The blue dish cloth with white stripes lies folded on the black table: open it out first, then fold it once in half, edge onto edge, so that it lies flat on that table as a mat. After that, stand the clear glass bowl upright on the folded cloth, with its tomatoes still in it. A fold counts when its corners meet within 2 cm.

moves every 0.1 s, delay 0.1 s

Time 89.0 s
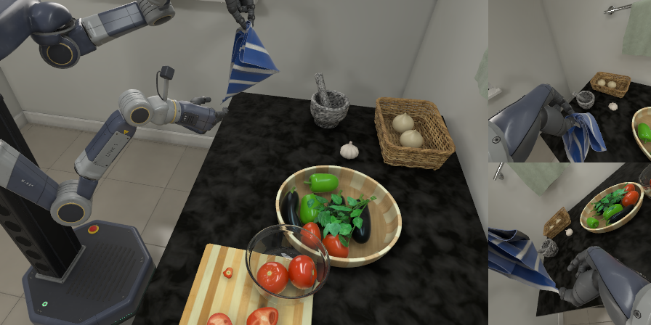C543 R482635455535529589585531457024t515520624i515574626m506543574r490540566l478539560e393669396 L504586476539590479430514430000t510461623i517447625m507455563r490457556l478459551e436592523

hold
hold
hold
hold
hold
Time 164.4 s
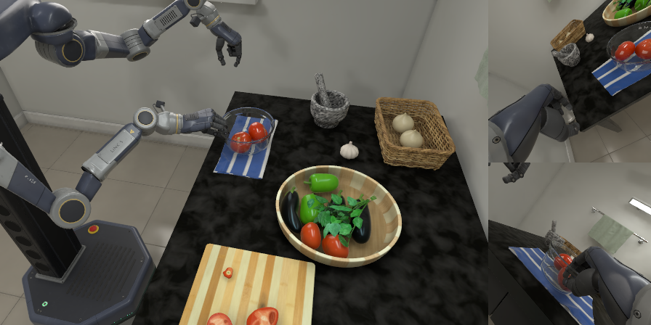C543 R485669468563577513575436517000t515541624i521554625m503553625r488558621l474568609e390672394 L490646539500600500402500522017t515476624i515431625m506456575r490460566l478461559e402638557

R499498499501500499500
hold
Rt504538477m502490495
Rt503536479i498477488m502491495
R499499499500500500500t501519492i499489495m501496498r500499500l500499500
Rt500499500i499500500m499500500r500501500l500501500
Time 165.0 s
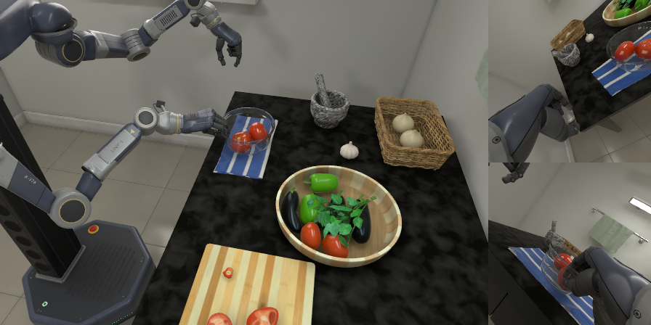C543 R485669468562577514575436516000t515541624i521554625m504553625r488558621l474568609e390671394 L490646539500600500402500522017t515476624i515431625m506456575r490460566l478461559e402638557

Rt500498500i500501500m499502500r500502500l500502500
Rt500498500i500502500m499503500r500503500l500503500
Rt500498500i500503500m499504500r500504500l500503500
Rt500492500i500508500m500509500r500508500l499508500
Rt500483500i500517499m500510499r500514500l499514500
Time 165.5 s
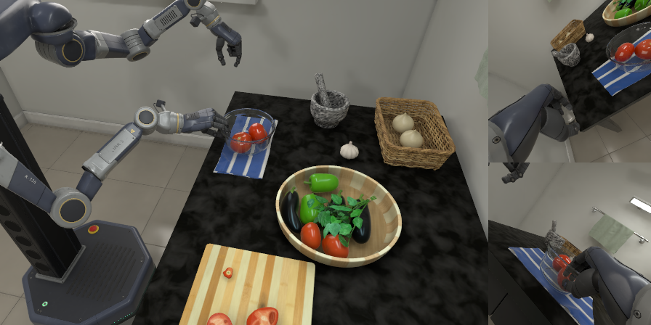C543 R485668468562577514575436517005t515537624i521558626m503557625r488562621l474572609e390671394 L490645539500600500402500522017t515476624i515431625m506456575r490460566l478461559e402638557

Rt500486500i500514499m501511500r500511500l499509500
Rt500492500i500507500m501509500r500504500
Rm501505501l499497500
Rl499495500
Rt500499500m500501500l500495500
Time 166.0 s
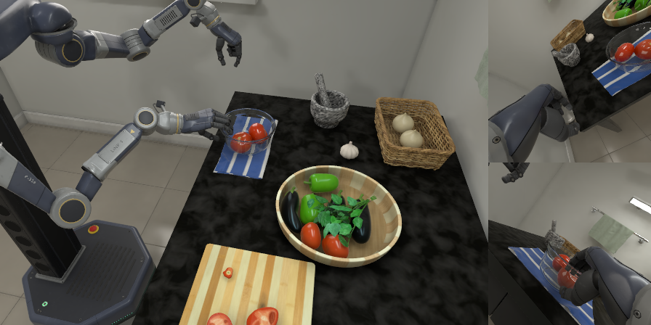C543 R485668468562577514575436517035t515522624i521572625m504572625r488573621l473581609e390671394 L490645539500600500402500522017t515476624i515431625m506456575r490460566l478461559e402638557

R499492499m500501500l500495500
R498480499t500499500i500501500m500502500r500501501l500497500
R498471499t500498500i500502500m500502500r500502501l499500500
R497468500l500501500
R493465498500501501500
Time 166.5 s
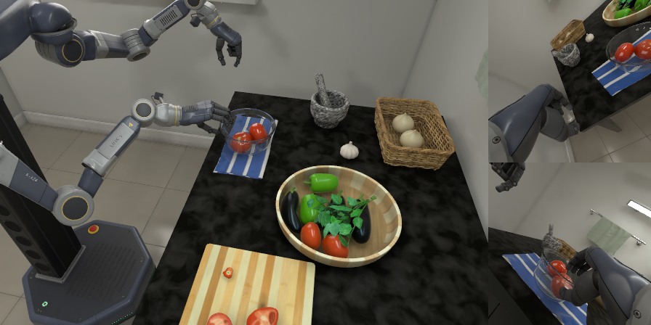C543 R485659468562577514575436516038t515520624i521574625m504574625r488574622l472576609e392669395 L490645539500600500402500522017t515476624i515431625m506456575r490460566l478461559e402638557

R486463494500502501500
R478464487500504502500
R469467480500507503500
R465473477499508504500e504496501
R465480476499508504500
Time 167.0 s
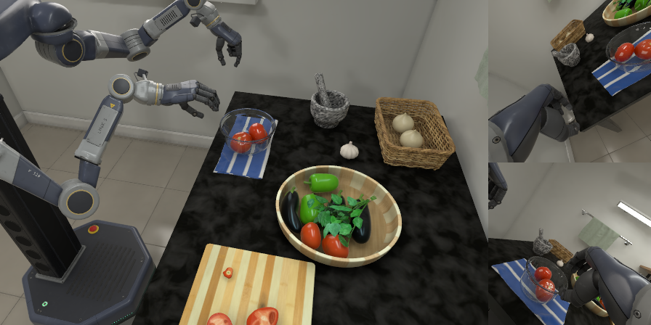C543 R473641461560579509579439510040t515520624i521574625m504574625r488575622l473577609e396666397 L490645539500600500402500522017t515476624i515431625m506456575r490460566l478461559e402638557

R470486478499507503500
R476492483500506503500
R485496490
hold
R498500498
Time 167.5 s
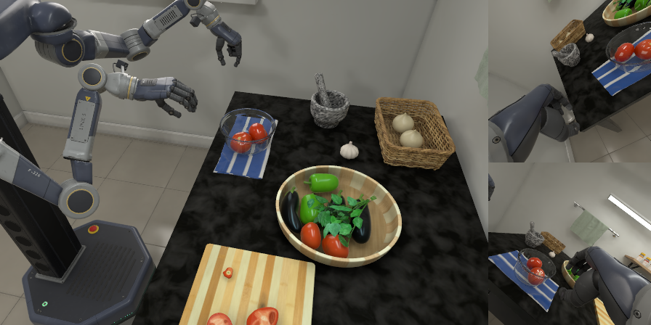C543 R461636453557582503582443503040t515520624i521574625m504574625r488575622l473577609e396666397 L490645539500600500402500522017t515476624i515431625m506456575r490460566l478461559e402637557

hold
R499499499
hold
hold
R500500500
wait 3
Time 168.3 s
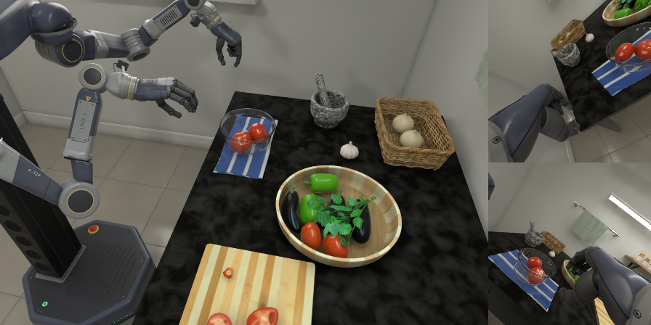C543 R461636453557582503582443503040t515520624i521574625m504574625r488575622l473577609e396666397 L490645539500600500402500522017t515476624i515431625m506456575r490460566l478461559e402637557

hold
hold
hold
hold
hold
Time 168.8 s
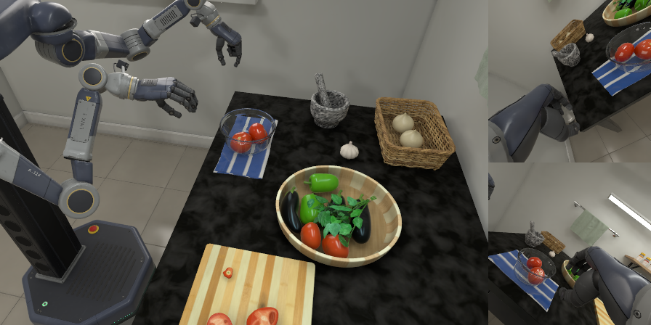C543 R461636453557582503582443503040t515520624i521574625m504574625r488575622l473577609e396666397 L490645539500600500402500522017t515476624i515431625m506456575r490460566l478461559e402637557

hold
hold
hold
hold
hold
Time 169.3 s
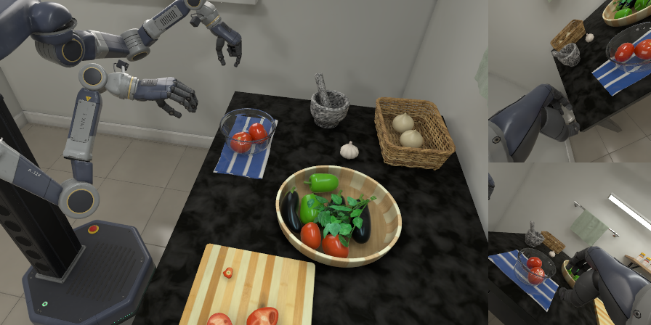C543 R461636453557582503582443503040t515520624i521574625m504574625r488575622l473577609e396666397 L490645539500600500402500522017t515476624i515431625m506456575r490460566l478461559e402637557

done
